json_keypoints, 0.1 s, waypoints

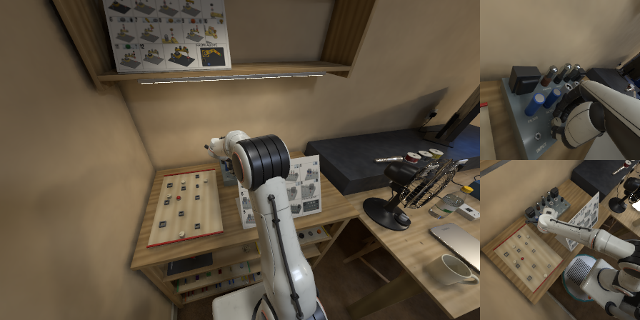R 731 -42 899, 5 -1 -100, 53 -85 4, 18, tips 21 47 176, 34 87 178, 9 86 177, -14 61 79, -32 59 72. Base. Camera 26 133 1545, 77 -21 -61, -27 -96 0
{"arm": {"points": [725.1, -40.3, 1019.3, 720.7, -25.8, 898.8, 740.7, -58.0, 900.2], "thumb": [21.3, 47.2, 176.4], "index": [34.0, 87.1, 177.8], "middle": [8.7, 85.8, 177.5], "ring": [-14.3, 60.9, 79.1], "little": [-31.7, 59.0, 71.8]}, "base": [0.0, 0.0, 0.000]}

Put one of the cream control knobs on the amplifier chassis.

{"arm": {"points": [724.9, -40.8, 1019.5, 719.9, -24.9, 898.9, 741.0, -59.1, 900.2], "thumb": [21.3, 46.2, 176.4], "index": [33.9, 88.2, 177.7], "middle": [8.7, 87.2, 177.4], "ring": [-14.5, 61.2, 78.9], "little": [-31.2, 59.0, 71.7]}, "base": [0.3, -0.4, 0.000]}
